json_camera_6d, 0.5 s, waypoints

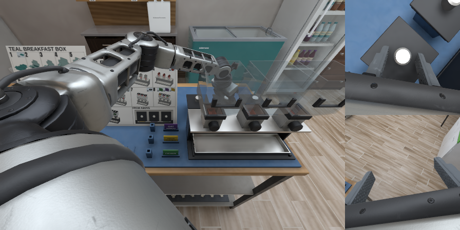R 516 83 -12, 80 16 58, 52 31 -80, 110. L 266 -85 647, 43 42 80, 50 63 -60, 50. Base. Head 45 46. Camera 511, 0 -70 -72
{"right": {"position": [0.516, 0.083, -0.012], "rotation": [0.308, -0.938, -0.160, 0.521, 0.307, -0.796], "gripper": 0.110}, "left": {"position": [0.266, -0.085, 0.647], "rotation": [0.750, -0.659, -0.061, 0.502, 0.626, -0.597], "gripper": 0.050}, "base": [0.000, 0.000, 0.000], "head": [0.785, 0.802]}

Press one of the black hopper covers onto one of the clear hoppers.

{"right": {"position": [0.516, 0.083, -0.012], "rotation": [0.308, -0.938, -0.160, 0.521, 0.307, -0.796], "gripper": 0.110}, "left": {"position": [0.266, -0.083, 0.649], "rotation": [0.750, -0.659, -0.061, 0.502, 0.626, -0.597], "gripper": 0.019}, "base": [0.000, 0.000, 0.000], "head": [0.785, 0.802]}
